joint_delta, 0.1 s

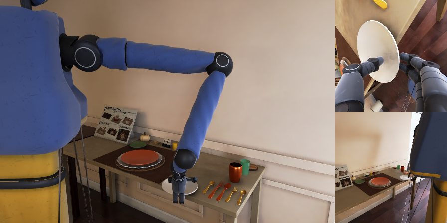R joints 18 88 -132 116 65 -18 -108, 111 -636 19, 58 -6 -81, -80 10 -59, 39, tips 0 -31 177, 15 30 178, -15 30 178. Torso joints 870. Base. Camera -981 -546 676, 98 -3 -21, -3 -100 0

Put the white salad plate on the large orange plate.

R501499501500498498500491t500506500i500496500m500495500 B500500500
